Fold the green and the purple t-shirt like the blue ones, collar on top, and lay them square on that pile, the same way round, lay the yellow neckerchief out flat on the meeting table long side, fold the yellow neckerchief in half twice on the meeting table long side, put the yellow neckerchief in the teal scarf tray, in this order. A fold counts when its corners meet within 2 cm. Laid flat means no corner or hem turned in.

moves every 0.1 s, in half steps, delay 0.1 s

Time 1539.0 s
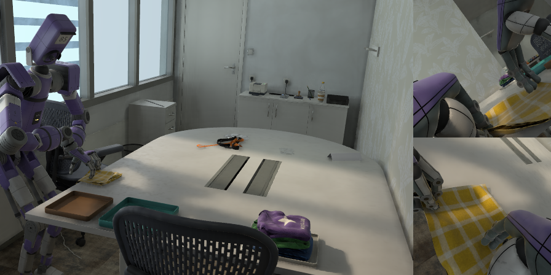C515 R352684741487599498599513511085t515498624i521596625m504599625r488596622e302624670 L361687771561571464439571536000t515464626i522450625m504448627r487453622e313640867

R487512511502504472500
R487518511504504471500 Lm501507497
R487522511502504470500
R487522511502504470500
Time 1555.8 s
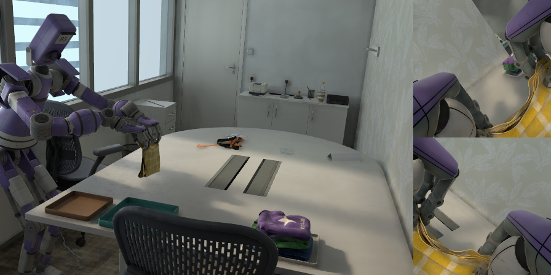C515 R435637722542591498591458496000t516540623i521555625m504555625r487550622e330610680 L442638749537591480420542543000t515464626i522450625m503448626r487453622e368619834

L501500498 B503492500
B504488500
B505484500
B506481500
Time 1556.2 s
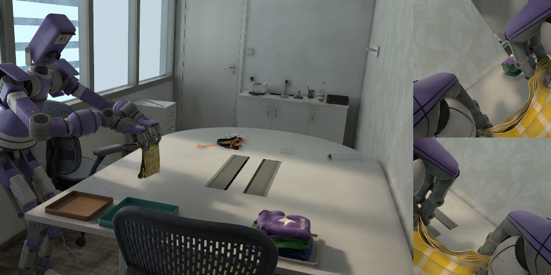C515 R435637718542591498591458496000t516540623i521555625m504555625r487550622e331610677 L443637745537591480420542543000t515464626i522450625m503448626r487453622e368619830

B508478500
B509475500
B510472500
B511469500
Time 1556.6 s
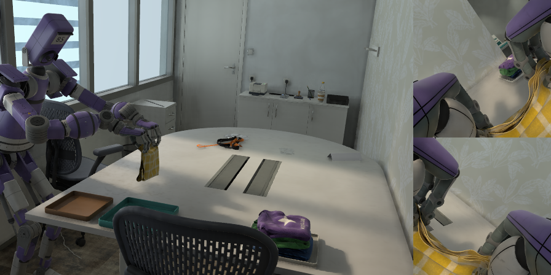C515 R436637707542591498591458496000t516540623i521555625m504555625r487550622e331610667 L444638734537591480420542543000t515464626i522450625m503448626r487453622e369619820

B512468500
B512466500
B512464500
B513462501
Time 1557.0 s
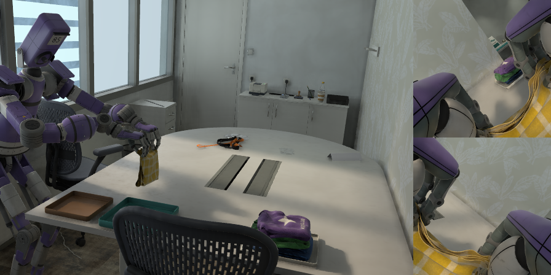C515 R437637691542591498591458496000t516540623i521555625m504555625r487550622e332610652 L445638719537591480420542543000t515464626i522450625m503448626r487453622e370619805

B513463501
B514463500
B514462500
B513462500
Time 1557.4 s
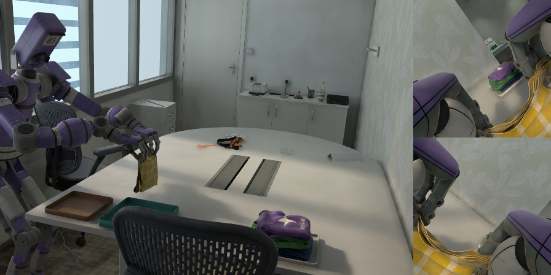C515 R438637674542591498591458496000t516540623i521555625m504555625r487550622e334610634 L446637701537591480420542543000t515464626i522450625m503448626r487453622e371619788

B513462500
B513464500
B512466500
B511468500
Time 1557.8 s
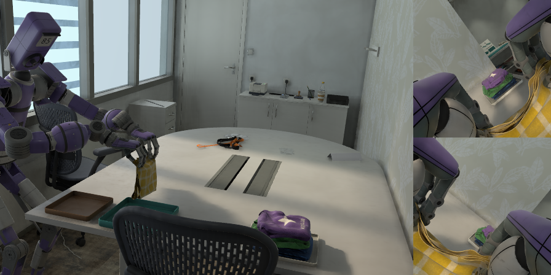C515 R439637656542591498591458496000t516540623i521555625m504555625r487550622e335610617 L447637683537591480420542543000t515464626i522450625m503448626r487453622e372619770

B511470500
B510472500
B509474500
B508478500
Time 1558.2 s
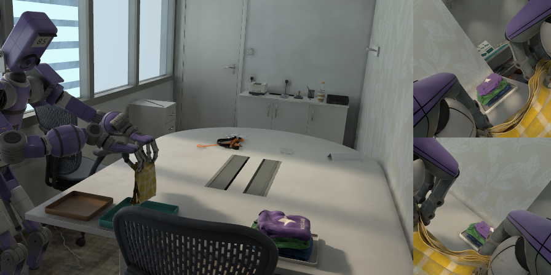C515 R440637644542591498591458496000t516540623i521555625m504555625r487550622e336610602 L448637671537591480420542543000t515464626i522450625m503448626r487453622e373619756

B507481500
B505485500
B504488500
B503492500
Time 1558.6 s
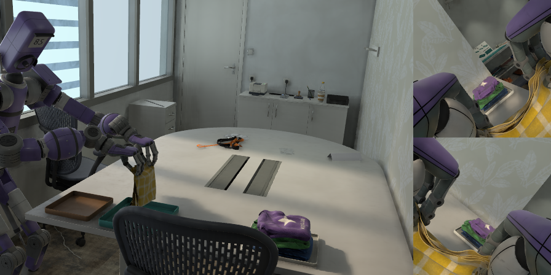C515 R441638634542591498591458496000t516540623i521555625m504555625r487550622e336610593 L449638661537591480420542543000t515464626i522450625m503448626r487453622e374619747

B502495500
hold
hold
hold
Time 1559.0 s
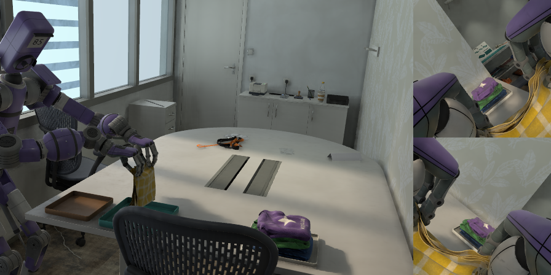C515 R441638632542591498591458496000t516540623i521555625m504555625r487550622e337610591 L449638660537591480420542543000t515464626i522450625m503448626r487453622e374619744

hold
hold
hold
hold
R512502496 L512502496
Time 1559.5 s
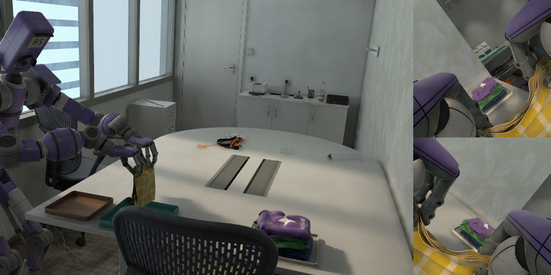C515 R441637632542591498591458496000t516540623i521555625m504555625r487550622e337610591 L449638660537591480420542543000t515464626i522450625m503448626r487453622e374619744

R527502492 L525504493
R537506489 L537508489
R541510487 L542512488
R541512487 L542514488
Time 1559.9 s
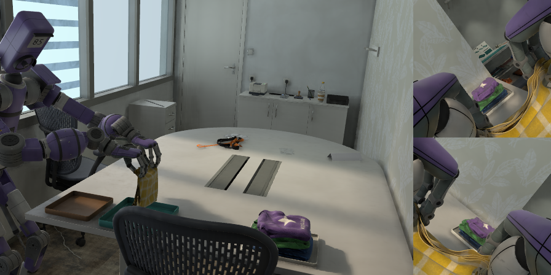C515 R445638631542591498591458496000t516540623i521555625m504555625r487550622e339609593 L453638659537591480420542543000t515464626i522450625m503448626r487453622e375618741

R537514489 L536516491
R530518492 L530516492
R523522495 L525518493
R520526492 L522526493
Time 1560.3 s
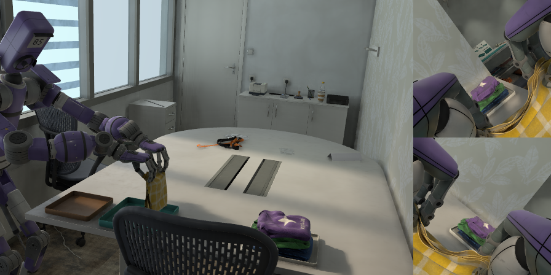C515 R454642629542591498591458496000t516540623i521555625m504555625r487550622e343608598 L462642656537591480420542543000t515464626i522450625m503448626r487453622e377616734

R517530493500500497500 L516530494
R512530496 L512528496500500497500
R506528499500500497500 L507530497
R494524501501500496500 L496526502498500496500
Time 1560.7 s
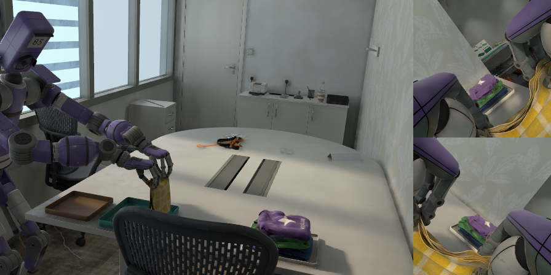C515 R458648627543590498590457496000t516540623i521555625m504555625r487550622e345610602 L466648655538590480421543543000t515464626i522450625m503448626r487453622e377616730

R483520503501502496500 L483522503498500496500
R475518504499502494500e479520485 L474518506498500496500
R471516506e477518481 L470516508498500496500
R471518506500500497500 L471516509498500496500
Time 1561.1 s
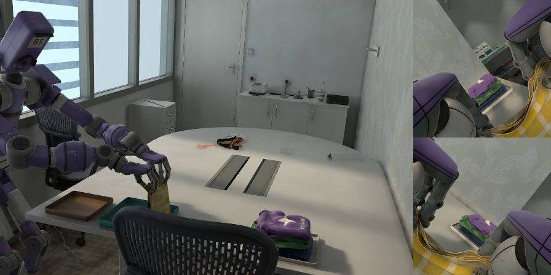C515 R455652628546589498589454496000t516540623i521555625m504555625r487550622e342614601 L463653655540589479422545543000t515464626i522450625m503448626r487453622e374621732

R474518506 L473518508
R475518507500500497500 L475516507500500497500e486516520
R476520510 L475516507
R477518508500500497500 L475518507498500499500
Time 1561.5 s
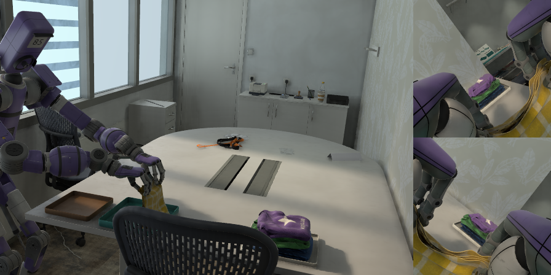C515 R450656629548588497588452496000t516540623i521555625m504555625r487550622e337619599 L458656657542588478423547542000t515464626i522450625m503448626r487453622e370626737

R477516505 L477516508
R479516505501500498500 L481514506498500499500
R487510505 L485512504
R493506503
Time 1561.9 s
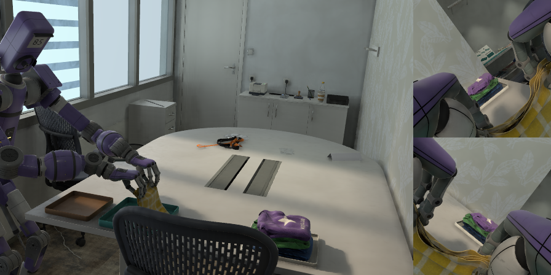C515 R445659631549587497587451496000t516540623i521555625m504555625r487550622e333623598 L452659658543587477423549542000t515464626i522450625m503448626r487453622e367630740

hold
hold
hold
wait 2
R494504501 L494504501
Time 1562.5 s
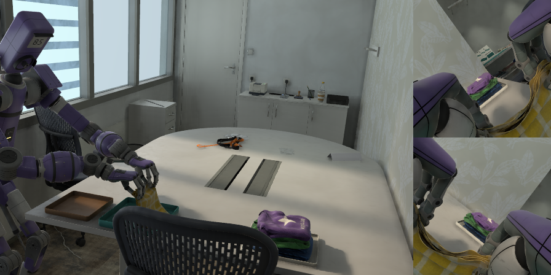C515 R444661631549587497587450496000t516540623i521555625m504555625r487550622e332624598 L451660659543587477424549542000t515464626i522450625m503448626r487453622e366630740

R488510504 L489510505
R482516504 L484516506
R480516503 L481518506500500497500
R479518505 L479520505
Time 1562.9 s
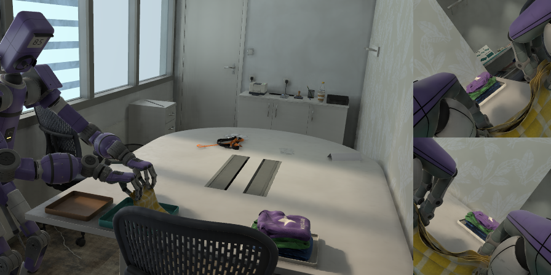C515 R441663632549587498587450496000t516540623i521555625m504555625r487550622e330626598 L448663660543587476424549542000t515464626i522450625m503448626r487453622e364632742

R479520505 L479518505500500500500
R481520506 L481518506
R481518506 L481520506
R481520506 L482520504
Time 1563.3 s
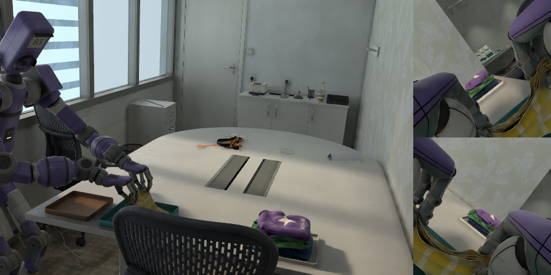C515 R437667633550587497587450496000t516540623i521555625m504555625r487550622e327629598 L445666661544587476424550542000t515464626i522450625m503448626r487453622e360635743

R482520504 L482522504502500501500
R482522504500500503500 L482520504
R483522503 L481520506500500503500
R484522506500500503500 L484520506500500503500
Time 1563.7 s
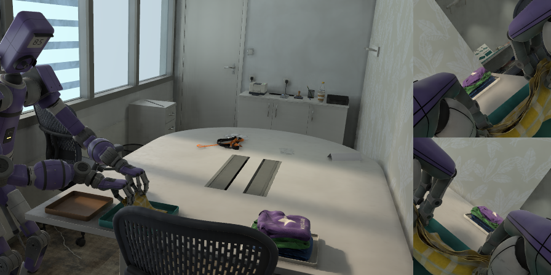C515 R433671634549587498587451496000t516540623i521555625m504555625r487550622e323632598 L440671662543587477424549542000t515464626i522450625m503448626r487453622e357638745

R484520506 L485522504502500504500
R488518504499500502500e494500498 L486522502
R488520504499500504500 L486520502
R490520503 L489520502500500503500
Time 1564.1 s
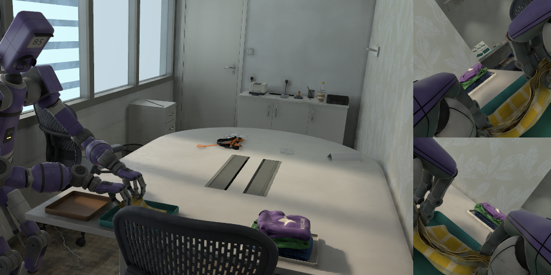C515 R429676635547588497588453496000t516540623i521555625m504555625r487550622e321633598 L437676663541588478423547542000t515464626i522450625m503448626r487453622e355640745

R489522505500498503500 L490520503502500504500
R490516503500500503500 L492518501
R492516501499500504500 L492518501500500503500
R493514503 L493514503502500504500e502498504
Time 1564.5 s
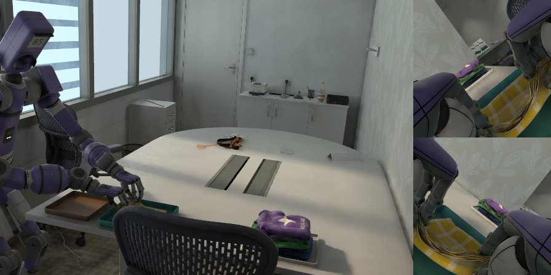C515 R427680636545589498589455496000t516540623i521555625m504555625r487550622e320634599 L434680663539589478422545543000t515464626i522450625m503448626r487453622e353641745

R494510501500500503500 L496510502e505498503
R497506500 Le502500501
L498502499
hold
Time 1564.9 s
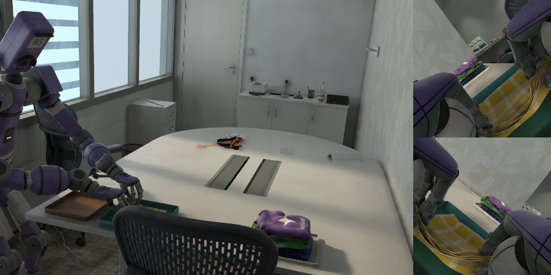C515 R426682636543590498590456496000t516540623i521555625m504555625r487550622e320635599 L434682664538590479421543543000t515464626i522450625m503448626r487453622e353641746

hold
hold
R499500502500500510500 L499500502505500511500
R496500502501500520500 L497500500509500519500
R497500500500500517500 L498500499508500513500
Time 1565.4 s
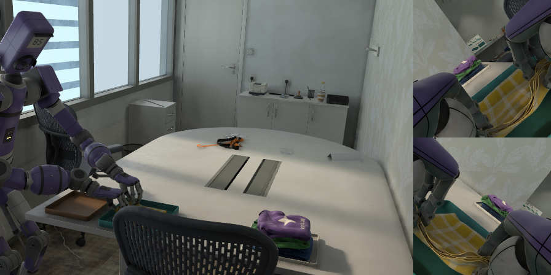C515 R426682637541591498591459496000t516540623i521555625m504555625r487550622e321634599 L433683664535592481420540544000t515464626i522450625m503448626r487453622e354640746

hold
hold
hold
hold
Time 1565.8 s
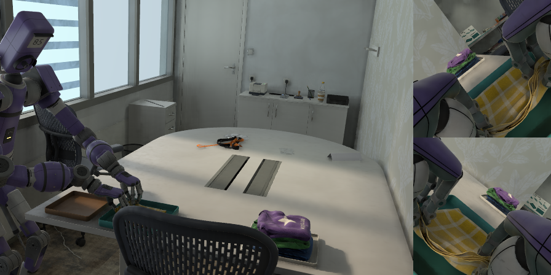C515 R425682637534594498594466496000t516540623i521555625m504555625r487550622e323632598 L433683664530594484417534545000t515464626i522450625m503448626r487453622e357638745

hold
Rt500507497i500496498m500500499r500503500 Lt501483494i499504498m501502497r500496500
Rt500497500i500504500m500506500r500509500 Lt500496498i500491502m501493499r500492500
Rt500489501i500510500m500510500r500514500 Lt500506498i499486500m500487499r499480502
Rt499487502i500510501m500510501r500509499 Lt500509499i500486500m500487500r500485500
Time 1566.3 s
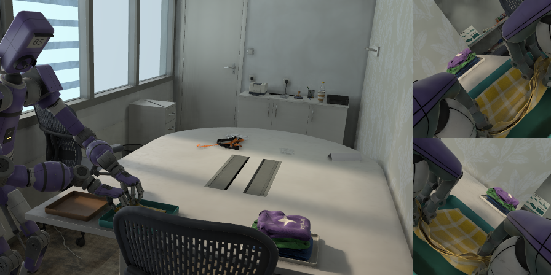C515 R425682637534594498594466496004t516539623i521557625m504558625r487556622e323632598 L433683664530594484417534545003t515463625i521447626m504444625r487447622e357638745

Rm500506501r500508500 Li500488498m500492500
Rt500497500m500502500r500504500 Li500494499
Lt500501500i500498500
hold
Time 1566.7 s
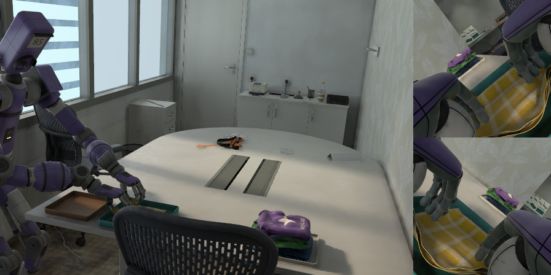C515 R425682637534594498594466496024t515528625i521566626m504566625r487566622e323632598 L433683664530594484417534545023t515472625i521434625m504434625r487434622e357638745

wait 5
R497500500500500503500 L496498502502500504500
R494500501501500506500 L493498503503500507500
R492496501500500510500 L492496501504500508500m500501500
R490494503501500513500 L489494502507500510500
